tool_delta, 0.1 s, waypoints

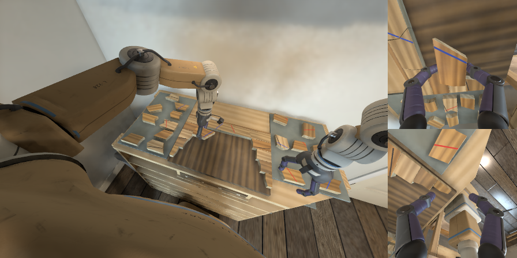R 348 477 153, 0 100 0, 32 0 -95, 68, tips 0 -43 146, 0 42 147. L 43 522 398, -1 100 0, -41 0 -91, 51, tips 0 33 146, 0 -34 146. Base. Camera 606, 0 78 63, 100 0 0

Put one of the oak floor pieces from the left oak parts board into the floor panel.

R500500500500501499501t500499500i500500500 L510497503500501491486t500481495i500528492 B500500500
